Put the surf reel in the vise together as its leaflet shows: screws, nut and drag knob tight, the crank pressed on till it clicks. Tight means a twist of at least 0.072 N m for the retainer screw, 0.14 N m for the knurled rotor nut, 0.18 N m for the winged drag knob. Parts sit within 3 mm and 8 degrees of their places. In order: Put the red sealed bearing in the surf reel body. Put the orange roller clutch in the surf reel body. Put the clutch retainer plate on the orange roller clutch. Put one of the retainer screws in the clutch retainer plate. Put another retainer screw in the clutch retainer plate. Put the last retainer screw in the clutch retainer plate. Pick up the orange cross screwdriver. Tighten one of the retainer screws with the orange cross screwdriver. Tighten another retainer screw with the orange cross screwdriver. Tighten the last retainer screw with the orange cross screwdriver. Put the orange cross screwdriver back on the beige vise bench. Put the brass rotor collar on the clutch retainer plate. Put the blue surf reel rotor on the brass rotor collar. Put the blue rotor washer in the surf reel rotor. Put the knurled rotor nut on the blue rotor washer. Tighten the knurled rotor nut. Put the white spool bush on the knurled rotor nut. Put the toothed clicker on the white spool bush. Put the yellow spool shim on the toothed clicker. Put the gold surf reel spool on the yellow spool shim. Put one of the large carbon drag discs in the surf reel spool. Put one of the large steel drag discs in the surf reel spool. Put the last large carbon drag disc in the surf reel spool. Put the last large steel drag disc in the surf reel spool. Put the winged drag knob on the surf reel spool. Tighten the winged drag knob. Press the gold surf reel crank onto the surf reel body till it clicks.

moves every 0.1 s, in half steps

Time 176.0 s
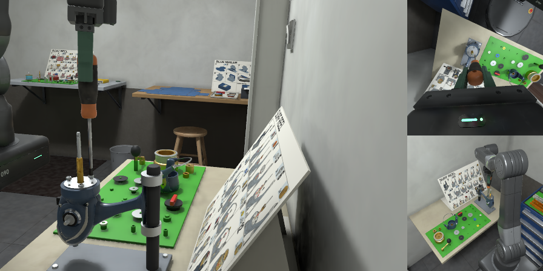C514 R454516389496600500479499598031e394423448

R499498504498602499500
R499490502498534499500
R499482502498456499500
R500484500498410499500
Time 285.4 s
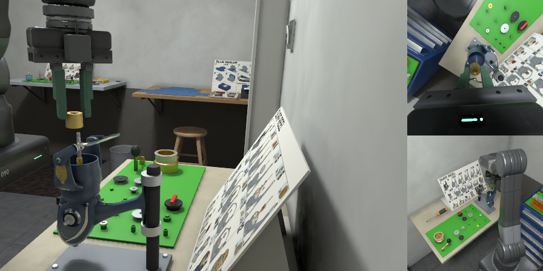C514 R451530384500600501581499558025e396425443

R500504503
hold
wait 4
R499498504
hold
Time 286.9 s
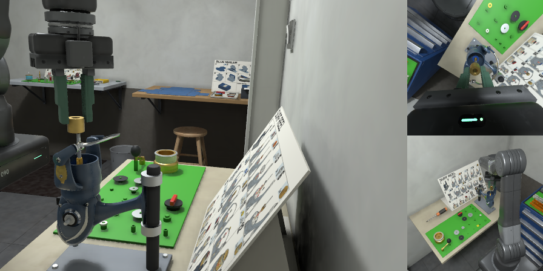C514 R451533385501600501582499558025e397425443

R504544501
R502542501
R502530501
R500516503
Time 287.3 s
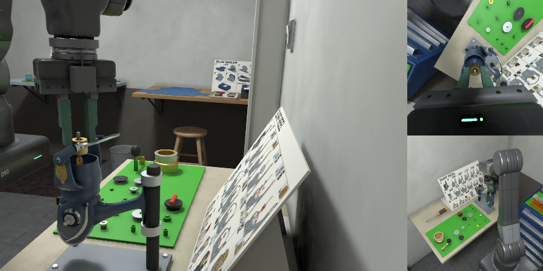C514 R452541385500600501582499558025e401428440

R500508503
R499504502
R499502502
hold
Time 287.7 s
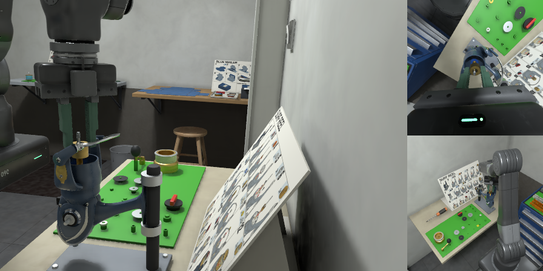C514 R452542385501600500582499558025e402428439

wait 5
R497500503
R496504502
R497508500
R497510500
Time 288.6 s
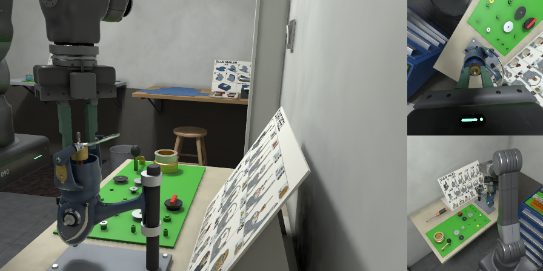C514 R452543385501600501581499558025e402428439

R499512502
R499512502
R499510502
R499508502
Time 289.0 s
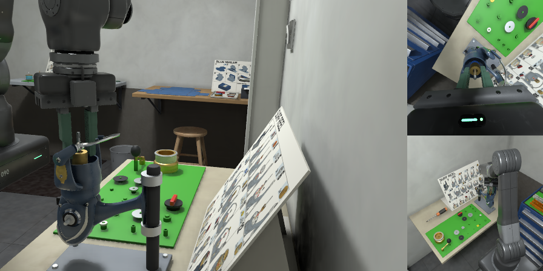C514 R452546385500600501582499558025e404429438

R499508502
R499508502
R497506500
R499498502
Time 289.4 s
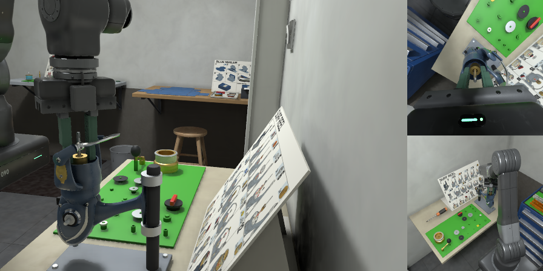C514 R452548385501600501582499558025e404430438

hold
hold
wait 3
R499498502500544500500
R499498502500590500500
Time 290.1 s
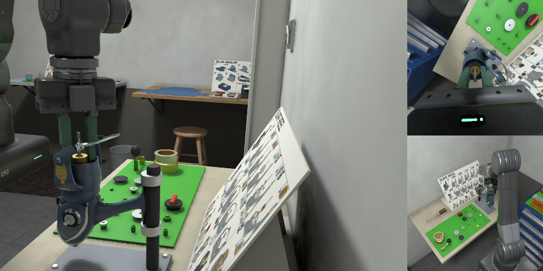C514 R452548385501600501588499547025e404430438

R497498503500608500500
R497498503500608500500
R496498505500608500500
R496498505500608500500
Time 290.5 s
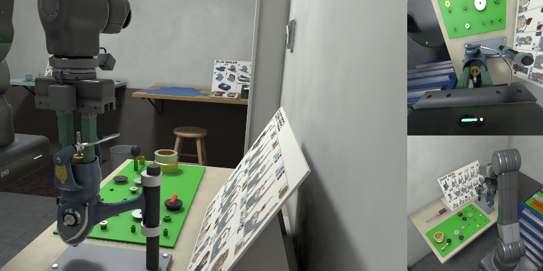C514 R452548385501600500595499468025e404429438

R497498503502608501500
R497498503502608501500
R497498503500608500500
R499498502500608500500
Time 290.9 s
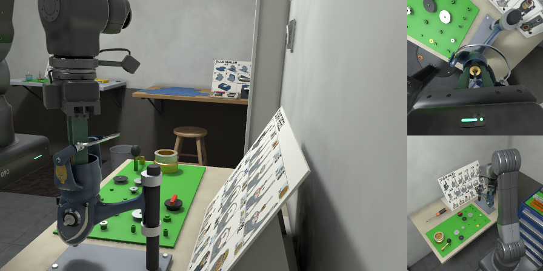C514 R452548385500600500542499409025e404429438

R499498502500608500500
R499498502500608500500
R499498502500608500500
R499500504500608500500
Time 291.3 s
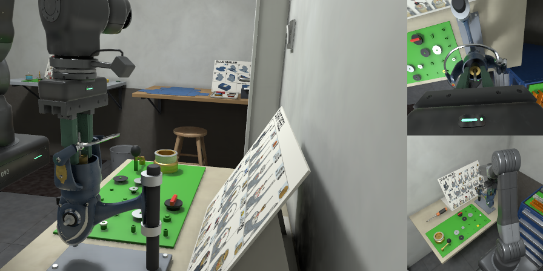C514 R452548385500600500463500407025e404429438

R500500503500608500500
R500500503500608500500
R500500503498608499500
R500500503498608499500
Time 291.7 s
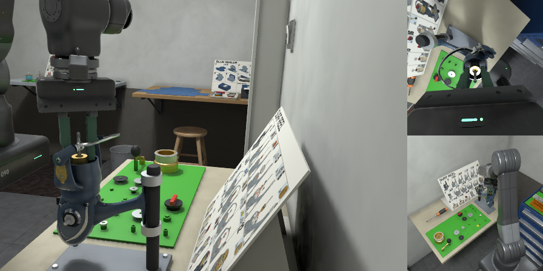C514 R452548385500600500407500463025e404429438

R500500503500608500500
R500500500500608500500
R500500500500608500500
R502500501500608500500
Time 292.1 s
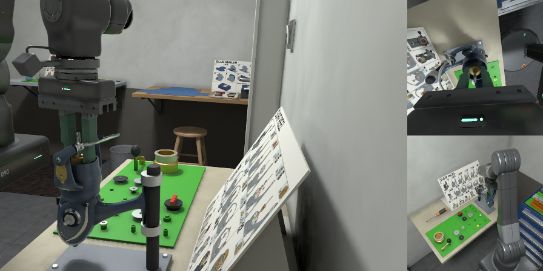C514 R452548385499600500409499542025e405430438

R500500500500608500500
R500500500500608500500
R500500500500608500500
R500500500500608500500
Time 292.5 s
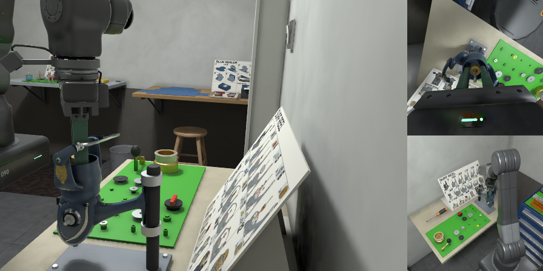C514 R452548385499600501468499595025e405430438

R500500500500608500500
R499500502500600500500
R499500502498562499500
R499500502500522500500
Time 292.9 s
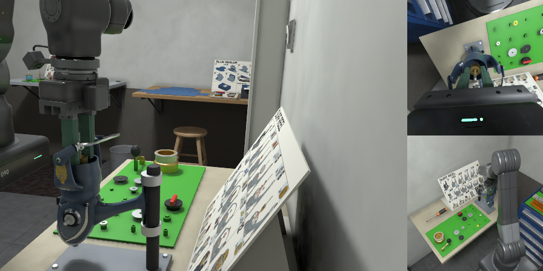C514 R452548385500600501534500594025e405430438

hold
hold
R497500503498500499514
R497498503498500499504
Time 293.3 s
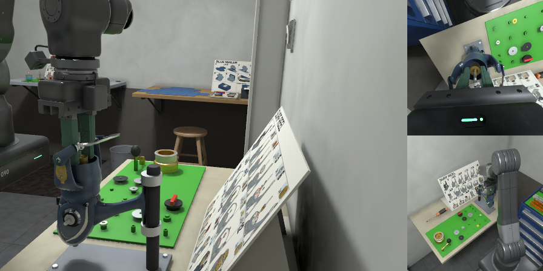C514 R452548385500600500536500593025e405430438

R496490502
R497480500500498500500
R497480500500488500500
R499490502500472500500
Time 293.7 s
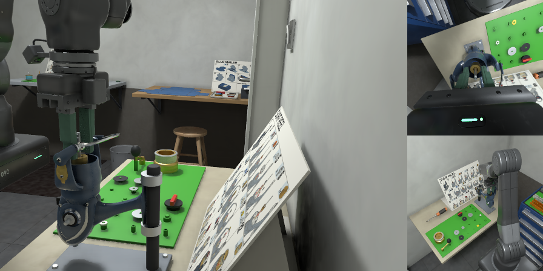C514 R452545385500600500532500595029e403429438

R499496502500438500500
R499498502500404500500
R499498502500388500500
R497498503500386500500
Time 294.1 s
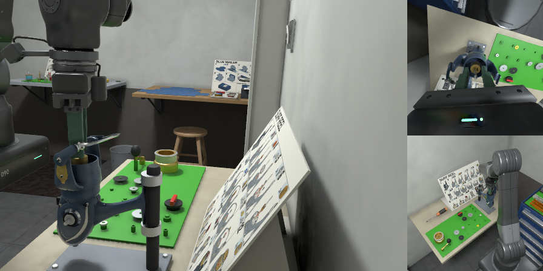C514 R452545385500600500470500595029e403429439

R497500503500386500500
R499500502500386500500
R500498503500386500500
R500498503500388500500
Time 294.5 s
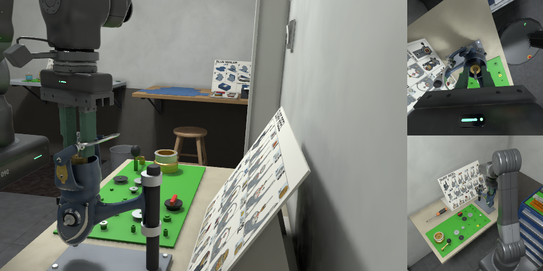C514 R452545385499600500408499540029e403429439

R497498503500388500500
R499498502500386500500
R499498502500386500500
R499500502500386500500
